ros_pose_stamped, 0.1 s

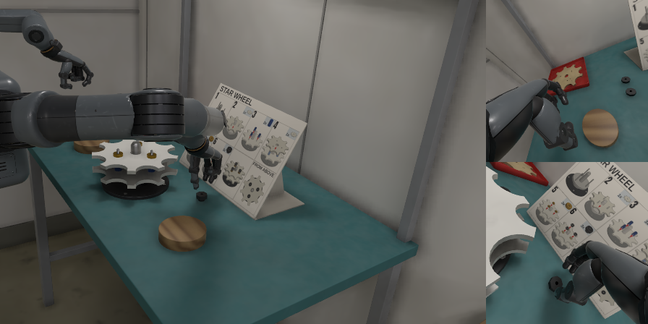R 574 -204 923, -1 -1 -100, 96 26 -1, 40, tips 17 18 124, 26 75 125, 6 75 124, -13 40 67. L 465 341 1068, 4 -13 -99, -97 -25 -1, 21, tips 17 -21 107, 26 -72 109, 6 -44 75, -13 -41 66. Base. Camera -216 -1130 1539, 65 64 -41, 72 -68 9
right_pose: {position: {x: 0.5742, y: -0.2041, z: 0.9232}, orientation: {x: -0.607, y: -0.794, z: 0.005, w: 0.001}}
right_gripper: {position: 0.0403}
right_thumb: {thumb_x: 0.0171, thumb_y: 0.0183, thumb_z: 0.1240}
right_index: {index_x: 0.0261, index_y: 0.0746, index_z: 0.1246}
right_middle: {middle_x: 0.0056, middle_y: 0.0754, middle_z: 0.1244}
right_ring: {ring_x: -0.0131, ring_y: 0.0402, ring_z: 0.0671}
left_pose: {position: {x: 0.4652, y: 0.3409, z: 1.0680}, orientation: {x: 0.790, y: -0.609, z: 0.058, w: 0.040}}
left_gripper: {position: 0.0208}
left_thumb: {thumb_x: 0.0171, thumb_y: -0.0207, thumb_z: 0.1072}
left_index: {index_x: 0.0263, index_y: -0.0725, index_z: 0.1087}
left_middle: {middle_x: 0.0056, middle_y: -0.0436, middle_z: 0.0745}
left_ring: {ring_x: -0.0132, ring_y: -0.0406, ring_z: 0.0662}
base: {forward: 0.0000, left: 0.0000, turn_left: 0.000}

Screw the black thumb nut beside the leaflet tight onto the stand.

right_pose: {position: {x: 0.5737, y: -0.2042, z: 0.9197}, orientation: {x: -0.609, y: -0.793, z: 0.005, w: 0.001}}
right_thumb: {thumb_x: 0.0171, thumb_y: 0.0185, thumb_z: 0.1239}
right_index: {index_x: 0.0260, index_y: 0.0753, index_z: 0.1247}
right_middle: {middle_x: 0.0056, middle_y: 0.0750, middle_z: 0.1245}
right_ring: {ring_x: -0.0131, ring_y: 0.0399, ring_z: 0.0671}
left_pose: {position: {x: 0.4650, y: 0.3402, z: 1.0681}, orientation: {x: 0.790, y: -0.609, z: 0.058, w: 0.040}}
left_gripper: {position: 0.0210}
left_thumb: {thumb_x: 0.0171, thumb_y: -0.0200, thumb_z: 0.1074}
left_index: {index_x: 0.0265, index_y: -0.0730, index_z: 0.1087}
left_middle: {middle_x: 0.0056, middle_y: -0.0441, middle_z: 0.0742}
left_ring: {ring_x: -0.0134, ring_y: -0.0407, ring_z: 0.0656}
base: {forward: 0.0001, left: 0.0000, turn_left: 0.000}
